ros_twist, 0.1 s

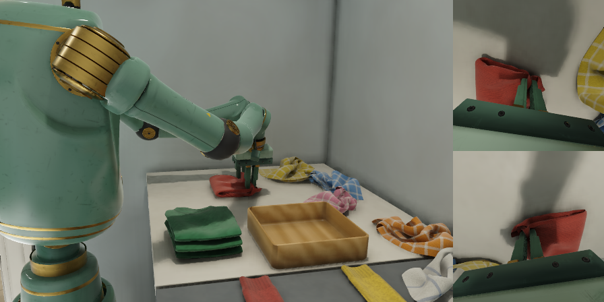R 552 42 832, 5 17 -98, -97 23 -1, 8. L 573 138 834, 0 -8 -100, 97 -23 2, 8. Base. Camera -53 -976 1222, 44 86 -24, 89 -46 1

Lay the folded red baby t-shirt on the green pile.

right_twist: {linear: {x: -0.012, y: 0.003, z: 0.042}, angular: {x: 0.00, y: 0.00, z: 0.00}}
right_gripper: {position: 0.004}
left_twist: {linear: {x: -0.012, y: 0.001, z: 0.037}, angular: {x: 0.00, y: 0.00, z: 0.00}}
left_gripper: {position: 0.004}
cmd_vel: {linear: {x: 0.000, y: 0.000}, angular: {z: 0.00}}
